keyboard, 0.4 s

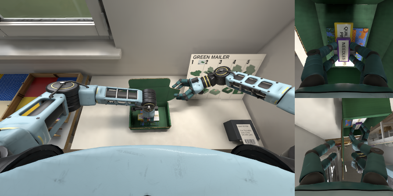R 161 519 311, -84 53 -8, 3 -10 -99, 40, tips 19 -28 131, 19 28 131, -19 28 131, -19 -28 131. L 5 637 215, 0 100 -1, -4 1 100, 25, tips 19 20 130, 19 -21 131, -19 -21 131, -19 20 130. Base. Head 0 62. Camera 1473, 0 88 47, 100 0 0

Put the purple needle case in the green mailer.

R> x1 L> z5 thumb 0 30 13 index 0 -44 25 middle 0 -44 25 ring 0 43 24
